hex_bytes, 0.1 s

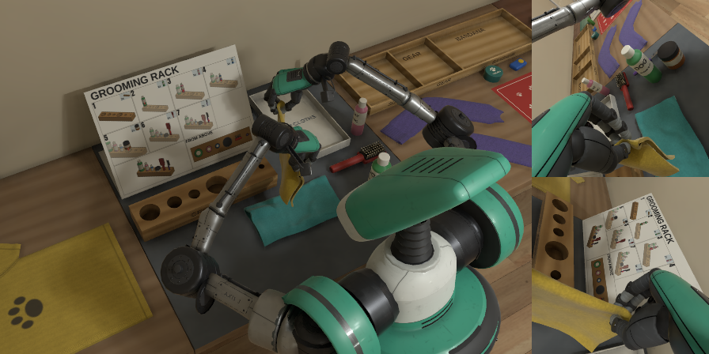R 70 1069 1106, -9 99 12, -99 -10 5, 1, tips 18 44 121, 21 61 125, 4 60 124, -13 57 122, -28 59 109. L 111 1071 913, -9 99 12, -81 0 -59, 0, tips 13 -39 123, 22 -53 125, 4 -55 125, -13 -50 122, -28 -51 110. Base. Camera 1272, 2 77 63, 100 -3 0

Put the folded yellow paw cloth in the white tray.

800800800800800800FFF800800800800800800800800800800800800800800800800800800800800800FFF80080080080080080080080080080080080080080080084569285A
